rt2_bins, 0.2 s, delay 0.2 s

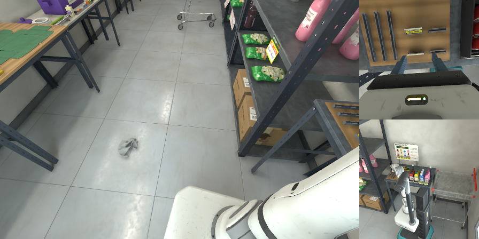R 448 -394 979, 5 -34 -94, -99 -16 1, 67. Base. Camera -4 170 1413, 59 16 -79, 27 -96 0

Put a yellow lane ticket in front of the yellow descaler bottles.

0 129 128 123 128 128 128 100 128 128 128
